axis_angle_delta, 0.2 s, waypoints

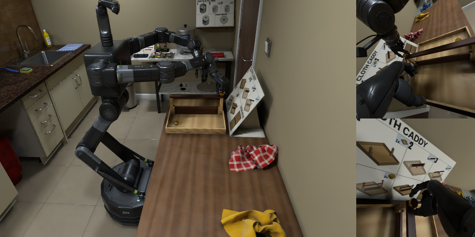R 635 57 163, 0 0 -100, 89 -45 0, 12, tips -2 28 125, 32 65 126, 7 45 69, -10 41 62, -22 40 56. L 499 215 189, 0 0 -100, -54 84 0, 69, tips 15 -5 125, 24 -89 125, 6 -89 125, -10 -41 66, -22 -39 60. Base. Camera 540 -1289 833, -11 84 -54, 99 11 -4

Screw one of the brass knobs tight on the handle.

right position: 0.0 0.0 0.0; rotation: 0.79 0.22 0.57 0.1; gripper: 0.0; thumb: 0.4 1.0 0.0; index: -0.4 -1.0 -0.1; middle: 0.0 0.0 -0.1; ring: 0.0 0.0 0.0; little: 0.0 0.0 0.0
left position: 0.0 0.0 0.0; thumb: 0.0 0.0 0.0; index: 0.0 0.0 0.0; middle: 0.0 0.0 0.0; ring: 0.0 0.0 -0.1; little: 0.0 0.0 -0.1
base: 0.0 0.0 0.0
